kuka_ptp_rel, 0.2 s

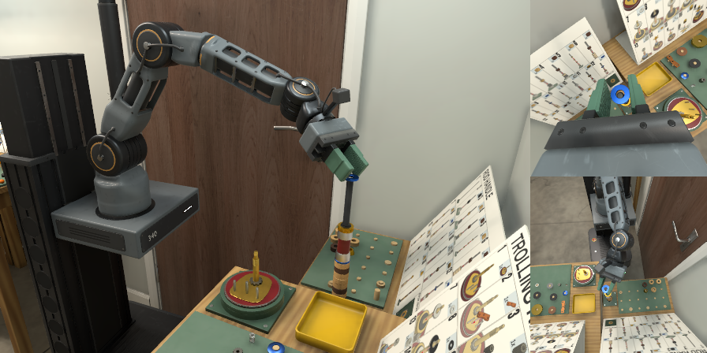R joints -1 25 89 -63 32 -100, 678 -73 327, 69 -45 -56, -55 -84 0, 30. Torso joints 430. Base. Camera 761 -742 567, -33 87 -37, 93 36 1

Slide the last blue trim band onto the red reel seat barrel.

PTP_REL {A1 -0.08, A2 0.11, A3 0.10, A4 -0.32, A5 -0.03, A6 0.41}
GRIP(1.3)
